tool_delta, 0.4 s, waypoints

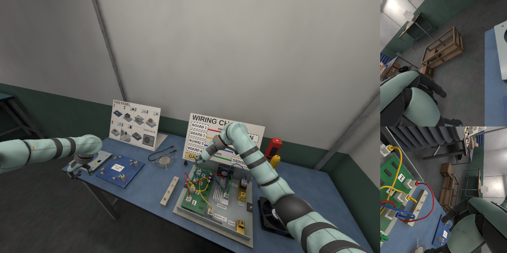R 45 451 395, -36 82 44, -73 4 -68, 34, tips 12 7 104, 13 71 105, 5 36 62. L -512 538 366, 1 100 0, 91 -1 42, 28, tips 13 -11 104, 13 -68 106, 6 -37 62. Base. Camera 643, 0 57 82, 100 0 0

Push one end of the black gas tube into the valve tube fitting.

R550518464528506540501t500500500i500500500m500500499 L500500500500500500499t500500500i500500500m500500500 B500500500
